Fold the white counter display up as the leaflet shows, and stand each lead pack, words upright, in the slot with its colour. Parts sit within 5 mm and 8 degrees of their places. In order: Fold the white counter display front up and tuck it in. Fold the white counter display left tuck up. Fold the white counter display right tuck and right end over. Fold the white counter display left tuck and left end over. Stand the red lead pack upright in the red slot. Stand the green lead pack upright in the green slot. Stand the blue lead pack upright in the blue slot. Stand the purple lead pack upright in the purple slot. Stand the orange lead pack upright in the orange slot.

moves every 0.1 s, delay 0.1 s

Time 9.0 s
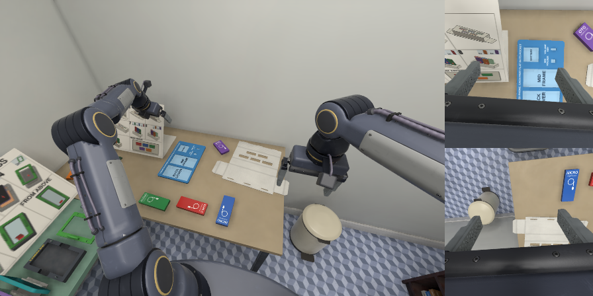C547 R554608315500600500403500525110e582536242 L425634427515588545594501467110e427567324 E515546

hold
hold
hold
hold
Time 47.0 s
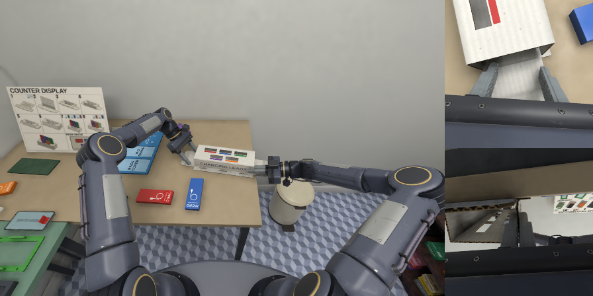C547 R528659365404525516483500401002e614594303 L468665385551582473454500411059e421591328 E502547

hold
R499500500
R499501499
R499502499
R499502499
R499502500
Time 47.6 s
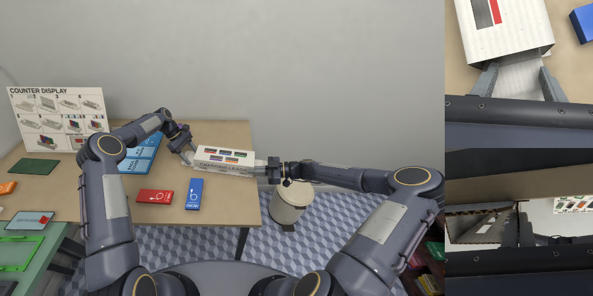C547 R528660364404525516483500401002e614595303 L468665385551582473454500411059e421591328 E502547

R499502500
R499502500
R499502500
R499502501
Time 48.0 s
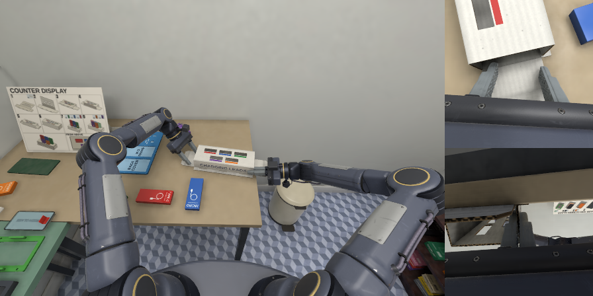C547 R528661364404525516483501401002e614596304 L468665385551582473454500411059e421591328 E502547

R499502501
R499502501
R499503501
hold
R499503501
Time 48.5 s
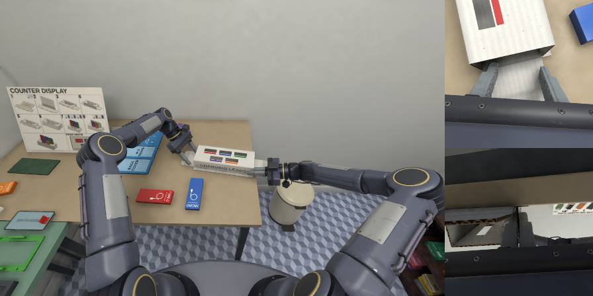C547 R528661364404525516483501401002e614596304 L468665385551582473454500411059e421591329 E502547

hold
hold
L493506498
R499502501 L488496500498501502465
L484491500495497501500
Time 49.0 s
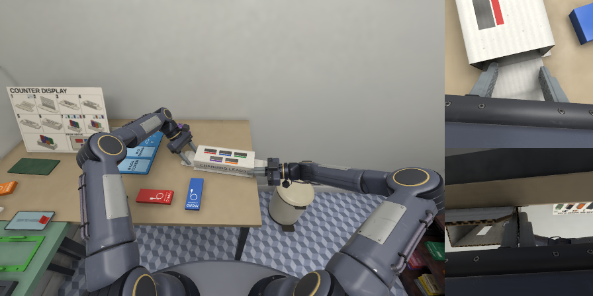C547 R527661364404524516484501401002e614596303 L467664384551582472453499412060e421591328 E502547

R501502499499501501500 L488488498491492499500
L491488497488490498500
L492489497488489498500
L492490497488489498500
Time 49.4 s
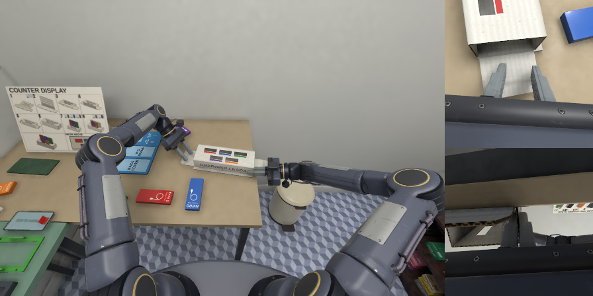C548 R528661364404523517483501401002e615596303 L462660384556576467464487408024e420593328 E502547

L492491498488490498500
L492491498488490498500
L492491498488489497500
L492490498489489497500
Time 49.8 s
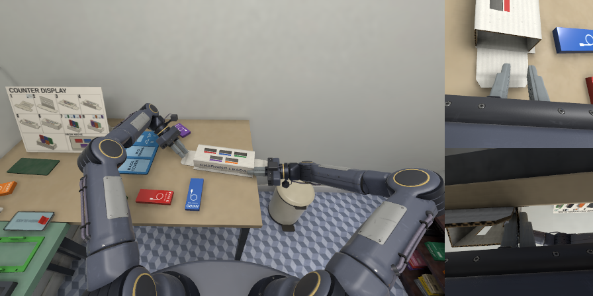C548 R528661364404523517483501401002e615597302 L458656383563568464479471407024e419597328 E502547

L492491498488489498500
L492490498488490498500
L492490498488490497500
L492490499489489497500
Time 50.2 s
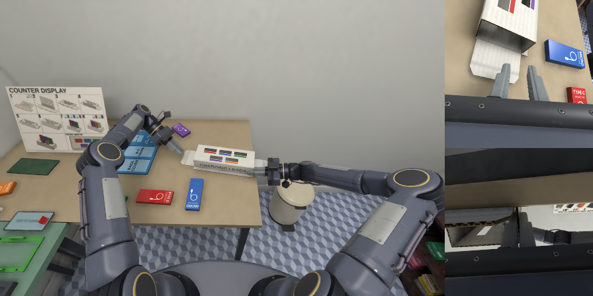C548 R528661364404523517483501401002e615597303 L455652383572559463492455411024e416600327 E502547

L492490499489489497500
L493490499488490498500
L493491499488490498500
L497494499488489497500
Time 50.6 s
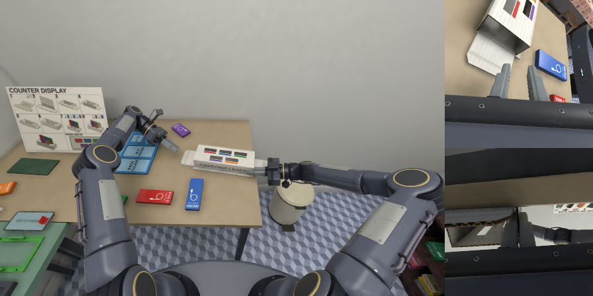C548 R528661364404523517483501401002e615597303 L451648383579550466504440420024e413601326 E502547

L501498499489489497500
R500501499 L502500499489490498500
R501501499499500501500 L502500500488490498500
R501500498500500503500 L502500500488489497500
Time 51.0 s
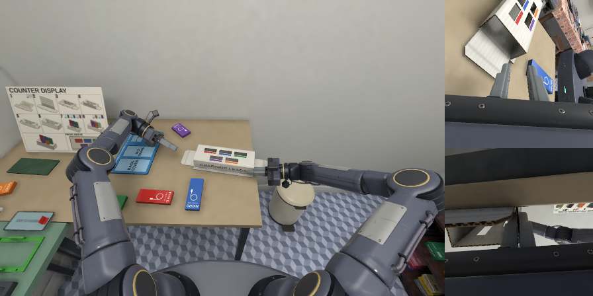C548 R528661364404523517483501401002e615597303 L451647383586542471514426434024e409602324 E502547

R501499498500500505500 L502500501488489497500
R502498499500500506500 L502499500489489498500
R502498499500500506500 L502500500489489498500
R502497499501501507500 L502500500488489497500
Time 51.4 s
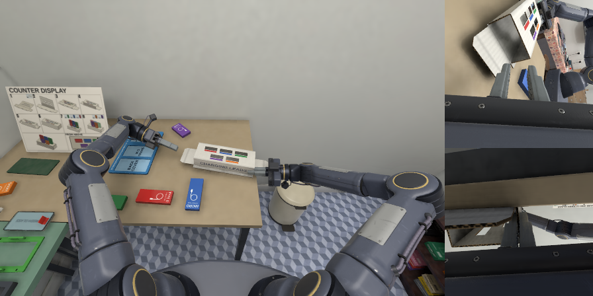C548 R528660364403516517483501401002e616601302 L452647384592534480520415451024e405601321 E502547

R501497498501501507500 L502500501488490497500
R501497498501500507500 L502500501489490498500
R501497499501500507500 L501500501489489498500
R501497499501500506500 L501500501488489498500
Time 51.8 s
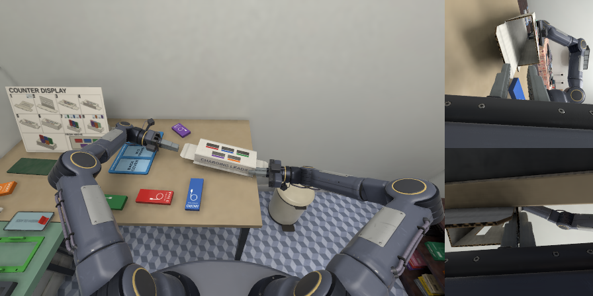C548 R529659363402506517483500402002e618607301 L453647384596528489523407470024e401599318 E502547

R501497499501500505500 L501500501488489498500
R501498499501500504500 L501501501489489498500
R501498499 L501501500490490498500
L501500500494494498500
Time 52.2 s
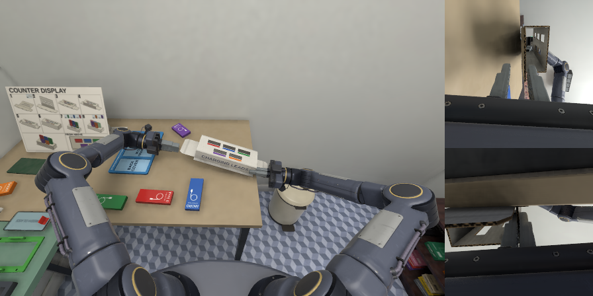C548 R529659363402499517483500402002e619610300 L453648385597523500523403491024e398597315 E502547

hold
hold
hold
hold
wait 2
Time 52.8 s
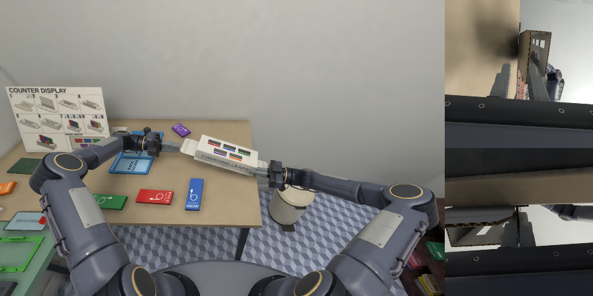C548 R529658363402499517483500402002e619610300 L454648386597522503522403495024e398597315 E502547

hold
L502496501499500501500
L504493502
L505491503500499502500
L506492503
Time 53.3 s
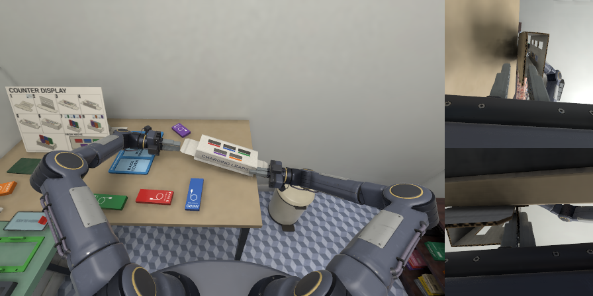C548 R529658363402499517483500402002e619610300 L455646387597524503524403496024e399595315 E502547

L507496501
L509500500
L510501500
L509501499
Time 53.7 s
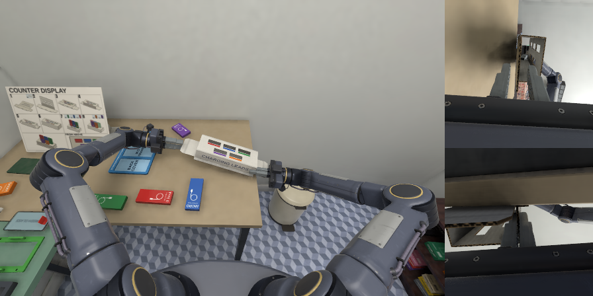C548 R529658363402499517483500402002e619610301 L459645387597524504524403496024e400594316 E502547

L505501499
hold
hold
L500499499500500501476
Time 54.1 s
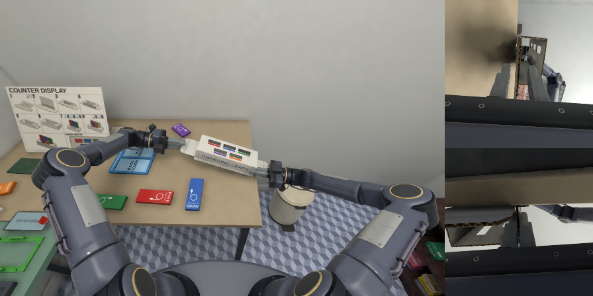C548 R529658363402499517483500402002e619610300 L460646387597524504524403496024e400594316 E502547

hold
L500499499500500500500
hold
hold
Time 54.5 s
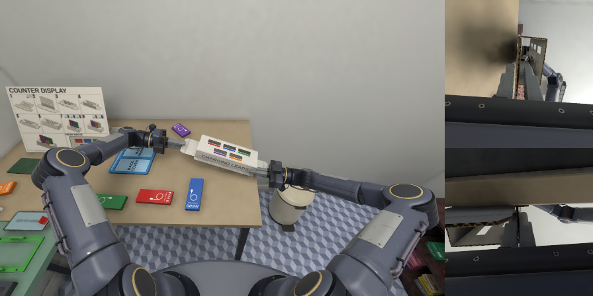C548 R529658363402499517483500402002e619610300 L460646387597525504525403497003e401594316 E502547

hold
hold
hold
L500499498502500507500
L501499498503500515500
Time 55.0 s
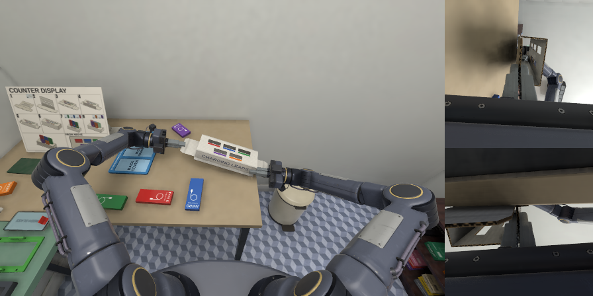C548 R529659363402499517483500402002e619610300 L460646387596528504528404496002e401592316 E502547

R501499499500500499500 L501500499503500518500
R500500499 L500502499503500517500
R499500499500500499500 L499504500503500516500
R499500499500500498500 L499505500503500516500
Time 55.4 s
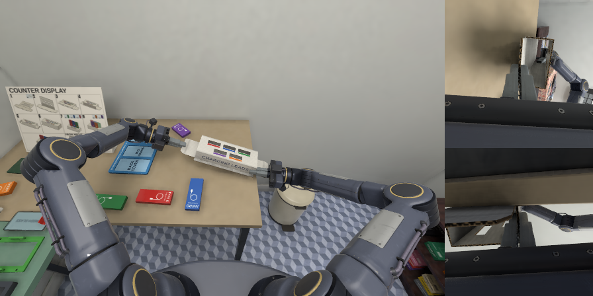C548 R529659363402502517483500402002e619609301 L460646387586551505551415492002e406581314 E502547

R499500499500500498500 L499506500503500516500
R499500499500500498500 L499507499503500516500
R499500499500499498500 L499508499503500515500
R499500499500499497500 L499509499502500515500
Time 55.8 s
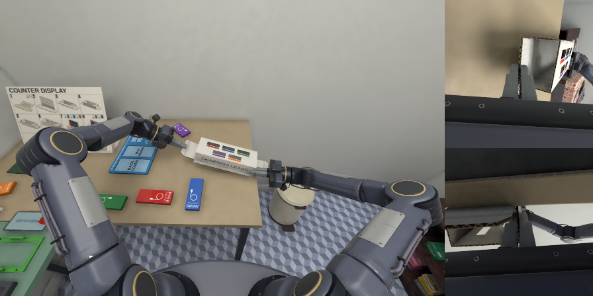C548 R529659363402507517483500401002e618606301 L460650387572569508569429489002e411573313 E502547

R499501500500500497500 L499509499502500515500
R499501499500500497500 L500510499503500515500
R499501499500500497500 L500510499503500515500
R499501499499500497500 L500510499502500514500
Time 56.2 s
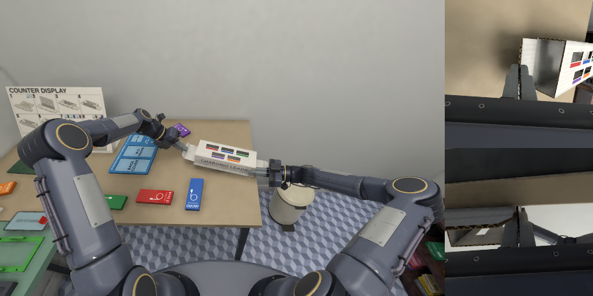C548 R529660364402513517483501401002e617602301 L459654388555583511583447486002e418567313 E502547

R499501500499500498500e495493504 L501510499502500514500
R499501499499500498500e495493504 L501510499502500515500
R499501499499500498500e497495502 L502510499502500514500
R498501499499500498500e498498502 L502509499502500514500
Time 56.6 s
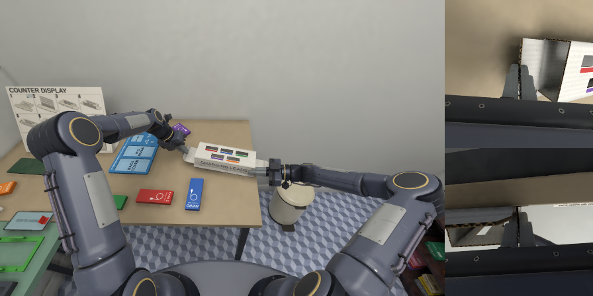C548 R529660364403519517482500402002e615598302 L460658388536592514593466484002e427563313 E502547

R498501499499499498500 L502508498502499515500
R498501499499499498500 L502508498502499515500
L503507499502500515500
R498501499499500500500 L503506499502500516500
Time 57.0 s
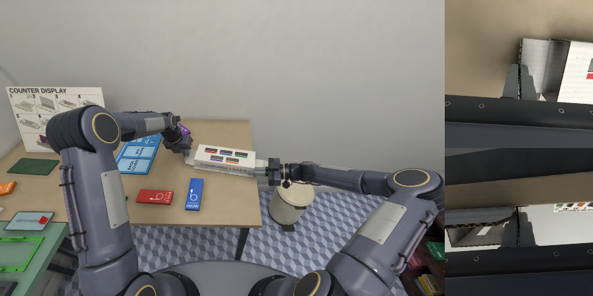C547 R528661364404523517483501402002e615596303 L460662388514597518598489484002e439559314 E502547

R499501499499500500500 L503504498502499516500
R499501499 L503503498501499516500
L503502498502500517500
L503501498502499518500
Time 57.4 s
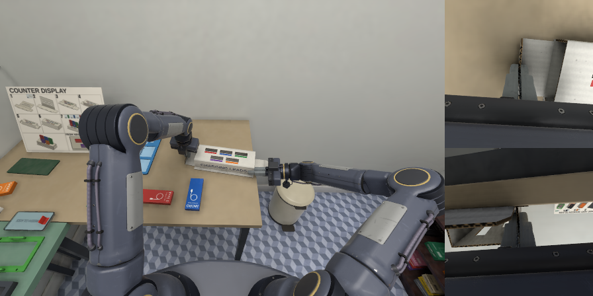C547 R528661364404524517483501402002e614596303 L460663388488597523597516484002e455558314 E502547

L504501498502499518500
L504501498502499516500
L503500498500499509500
L502500498499499503500
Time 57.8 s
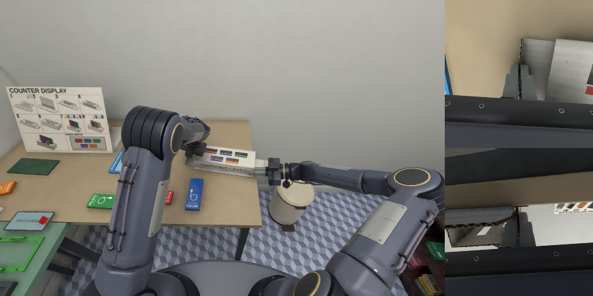C547 R528661364404524517483501402002e614596303 L461663388467590527591538485002e470560313 E502547

L501500498499499500500
hold
L501500498499499499500
L502497498499499497500
L502494498498499496500
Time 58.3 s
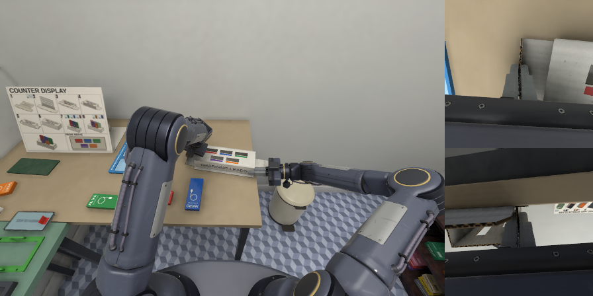C547 R528661364404524517483501402002e614596303 L461663387467591527591538485002e469559312 E502547

L503492498498499495500
L503492498498499496500
L504493498499499500500
L505494498500499505500
